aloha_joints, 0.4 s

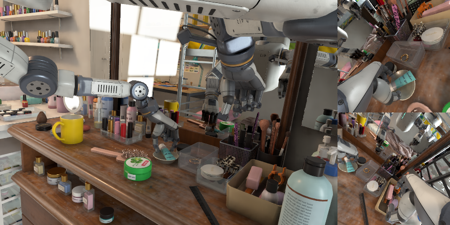R joints 79 64 -77 108 -120 68 -133, 502 -241 207, 1 0 -100, 100 1 1, 28, tips 16 17 107, 16 77 108, 6 44 74, -10 40 66, -21 39 60. L joints 56 2 -47 41 40 -50 -4, 612 10 35, 1 1 -100, -86 51 0, 23, tips 15 -21 124, 16 -74 125, 6 -44 74, -10 -40 66, -21 -39 59. Torso joints 581. Camera 20 -411 325, 80 56 -22, 59 -80 8
[0.976, 0.037, -0.822, 0.723, 0.697, -0.868, -0.071, 0.24, 0.015, -0.021, 0.124, 0.016, -0.074, 0.125, 0.006, -0.044, 0.074, -0.010, -0.040, 0.066, -0.021, -0.039, 0.059, 1.386, 1.119, -1.341, 1.887, -2.092, 1.186, -2.318, 0.30, 0.016, 0.017, 0.107, 0.016, 0.077, 0.108, 0.006, 0.044, 0.074, -0.010, 0.040, 0.066, -0.021, 0.039, 0.060, 0.581]

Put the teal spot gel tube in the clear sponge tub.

[0.975, 0.037, -0.822, 0.725, 0.696, -0.868, -0.069, 0.17, 0.015, -0.026, 0.124, 0.015, -0.070, 0.125, 0.006, -0.044, 0.075, -0.010, -0.040, 0.066, -0.021, -0.039, 0.060, 1.386, 1.119, -1.341, 1.887, -2.092, 1.186, -2.319, 0.29, 0.016, 0.017, 0.107, 0.016, 0.076, 0.108, 0.006, 0.044, 0.074, -0.010, 0.040, 0.066, -0.021, 0.039, 0.059, 0.581]
